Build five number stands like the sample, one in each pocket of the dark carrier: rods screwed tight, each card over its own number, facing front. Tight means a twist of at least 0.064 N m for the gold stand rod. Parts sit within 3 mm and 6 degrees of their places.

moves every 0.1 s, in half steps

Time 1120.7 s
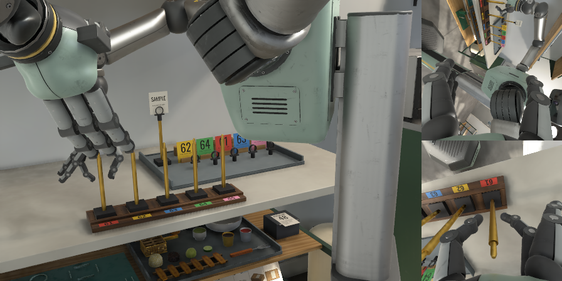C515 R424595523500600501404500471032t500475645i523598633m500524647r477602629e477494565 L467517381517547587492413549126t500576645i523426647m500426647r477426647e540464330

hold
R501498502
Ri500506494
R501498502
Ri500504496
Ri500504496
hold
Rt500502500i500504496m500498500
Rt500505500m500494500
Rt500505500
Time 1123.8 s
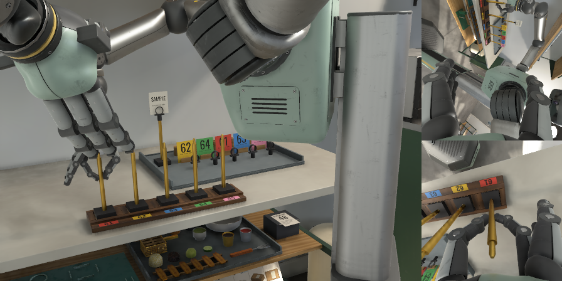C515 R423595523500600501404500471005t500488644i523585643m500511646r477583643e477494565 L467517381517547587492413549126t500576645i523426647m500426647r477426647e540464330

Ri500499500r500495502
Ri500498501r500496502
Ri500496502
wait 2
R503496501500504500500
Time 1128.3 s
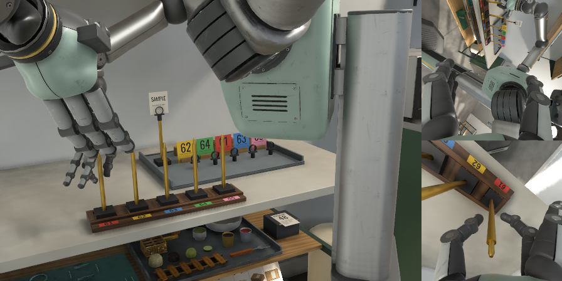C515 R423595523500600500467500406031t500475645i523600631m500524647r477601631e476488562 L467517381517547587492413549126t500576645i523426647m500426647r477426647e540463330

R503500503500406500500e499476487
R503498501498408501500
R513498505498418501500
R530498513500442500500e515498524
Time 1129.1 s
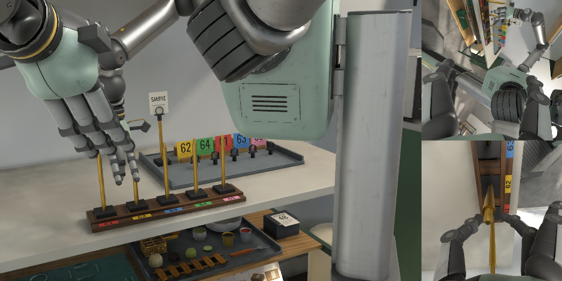C515 R436596529499600500544500410031t500475645i523600631m500524647r477601631e482483568 L467517381517547587492413549126t500576645i523426647m500426647r477426647e540463330

R550498519500484500500
R543498518500474500500e530508533
R531500515500472500500
R520500511500480500500
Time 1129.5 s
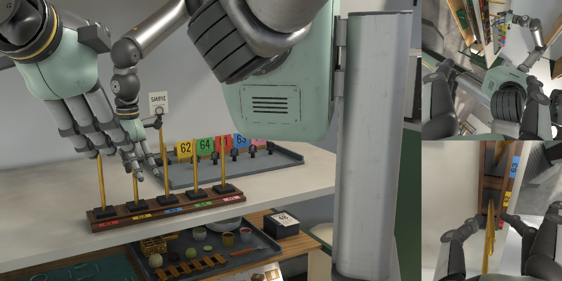C515 R443596532499600500559500419031t500475645i523600631m500524647r477601631e489483575 L467517381517547587492413549126t500576645i523426647m500426647r477426647e540463330

R510500507500490500500
R508500503499494498500
hold
hold
R503498501
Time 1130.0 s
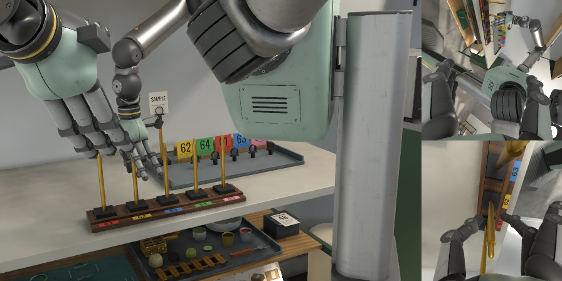C515 R444596532500600499562499422031t500475645i523600631m500524647r477601631e489483575 L467517381517547587492413549126t500576645i523426647m500426647r477426647e540463330

hold
hold
hold
R502498504
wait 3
R503500501t500504500i500502498m500496500r500502498
Rt500506500m500495500
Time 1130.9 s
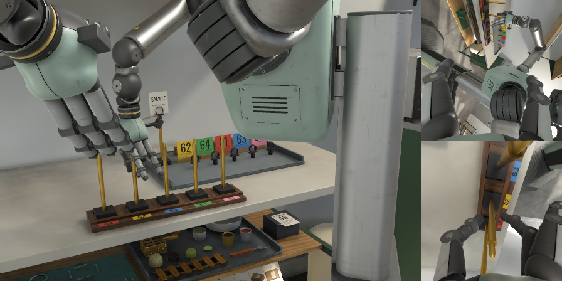C515 R444596533500600499562499422030t500476645i523600631m500523647r477601631e490483576 L467517381517547587492413549126t500576645i523426647m500426647r477426647e540463330

Rm500495500
Rt500506500m500494500
Rt500506500i500503497m500495500
Rt500506500m500494500
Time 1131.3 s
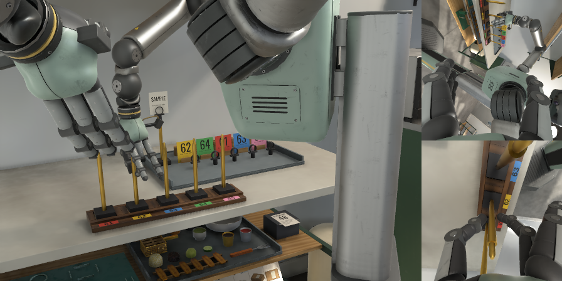C515 R444596533500600499562499422016t500482645i523599632m500516647r477600631e490483576 L467517381517547587492413549126t500576645i523426647m500426647r477426647e540463330

Rt500506500m500494500
Rt500506500m500494500
Rt500501500m500497500
Rt500512494i500502498m500482491r500501499
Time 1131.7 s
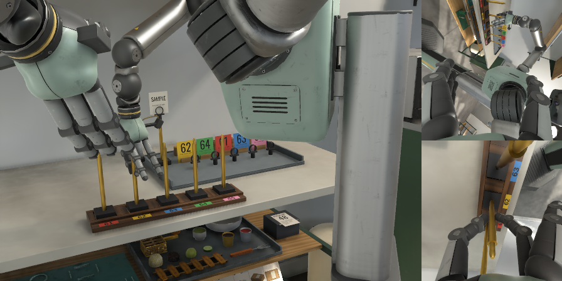C515 R444596533500600499562499422009t500486646i523599632m500513648r477600631e490483575 L467517381517547587492413549126t500576645i523426647m500426647r477426647e540463330

Rt500523487i500499501m500466478r500498502
Rt500532480i500496503m500456466r500495504
Rt500530481i500495504m500457468r500493505
Rt500530481i500494504m500457468r500493505
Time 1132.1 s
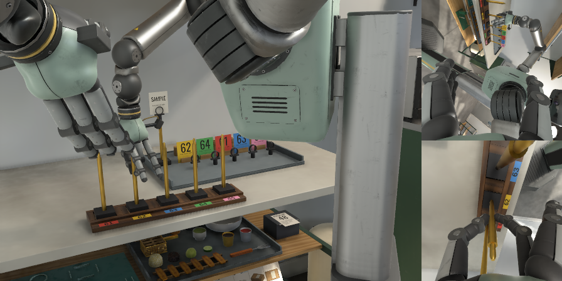C515 R444596533500600499562499422005t500488644i523595636m500511646r477594636e490483576 L467517381517547587492413549126t500576645i523426647m500426647r477426647e540463330

Ri500494504r500493505
Ri500495503r500493504
Ri500494504r500493504
Ri500494504r500495503
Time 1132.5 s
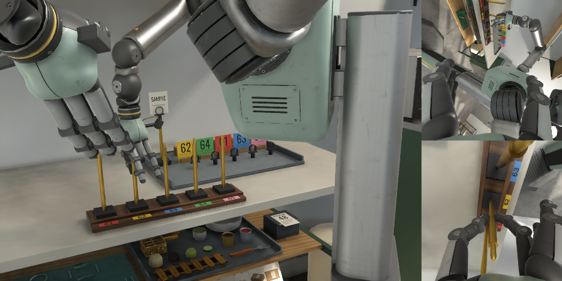C515 R444596533500600499562499422005t500489644i523588641m500511646r477586641e490483576 L467517381517547587492413549126t500576645i523426647m500426647r477426647e540463330

Ri500494503r500494503
Ri500498501
Ri500499500
Ri500497501r500496502
hold
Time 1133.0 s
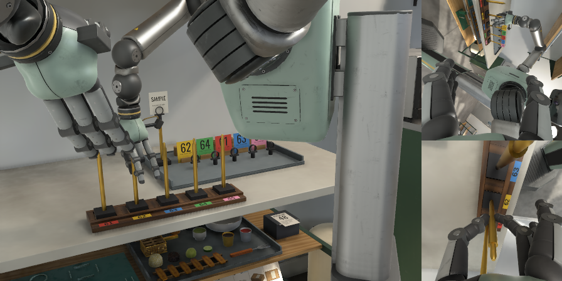C515 R444596533500600499562499422005t500489644i523582643m500511646r477580644e489483575 L467517381517547587492413549126t500576645i523426647m500426647r477426647e540463330

Ri500496502
hold
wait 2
R503496501501506502500
R503496501501516502500
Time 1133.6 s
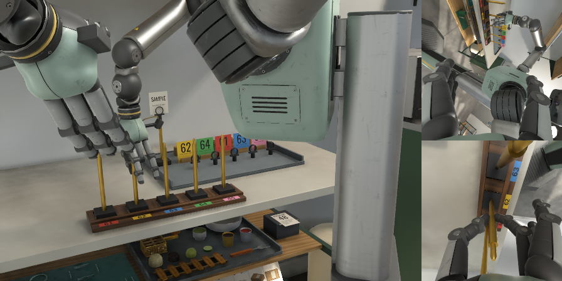C515 R444596533500600500561500421005t500489644i523579645m500511646r477578645e490483576 L467517381517547587492413549126t500576645i523426647m500426647r477426647e540463330

R503496501500522500500
R503496501500526500500
R503498503500526500500
R503498503500522500500
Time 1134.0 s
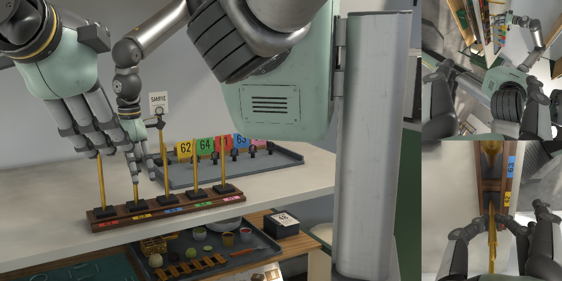C515 R444596533500600500546500411005t500489644i523579645m500511646r477578645e490485576 L467517381517547587492413549126t500576645i523426647m500426647r477426647e540463330

R501498502500516500500
R501498502
R503496501501504502500
R503496503
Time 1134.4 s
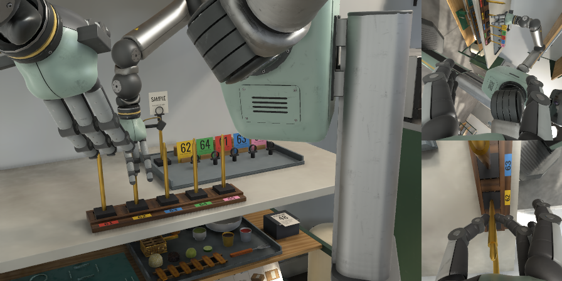C515 R444596533500600500539500408005t500489644i523579645m500511646r477578645e490485577 L467517381517547587492413549126t500576645i523426647m500426647r477426647e540463330

hold
hold
hold
Rt500516492m500475487
Rt500501500m500499500
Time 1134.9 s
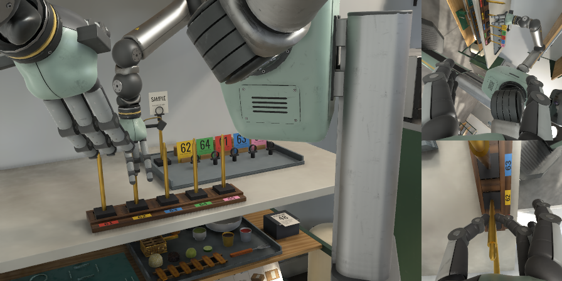C515 R444596533500600500539500408006t500488644i523579645m500511646r477578645e490485577 L467517381517547587492413549126t500576645i523426647m500426647r477426647e540463330

Rt500499500m500501500
hold
Rt500499499m500499499
Rm500499499
Rt500495499i500502499m500503499r500502499
Rt500490500i500512493m500508499r500513493
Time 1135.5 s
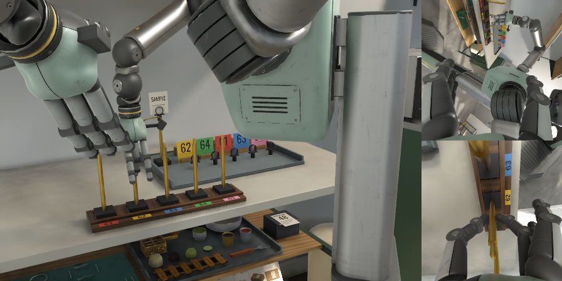C515 R444595533499600500539500408011t500485644i523579645m500515646r477578645e490485577 L467517381517547587492413549126t500576645i523426647m500426647r477426647e540463330

Rt500489501i500516490m500511500r500514492
Ri500516490m500508501r500514492
Ri500512492m500504501r500512491
Ri500509493r500510492
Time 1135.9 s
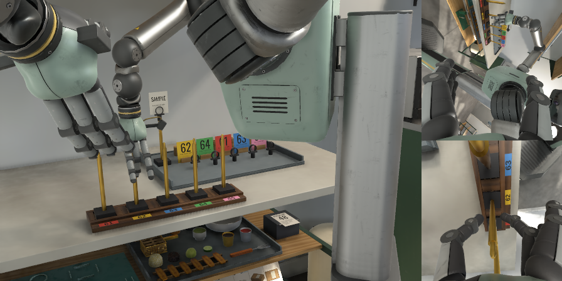C515 R444595533499600500539500408031t500476645i523597634m500524647r477595636e490485577 L467517381517547587492413549126t500576645i523426647m500426647r477426647e540463330

Rr500507494
Rr500505496
Ri500504497
hold
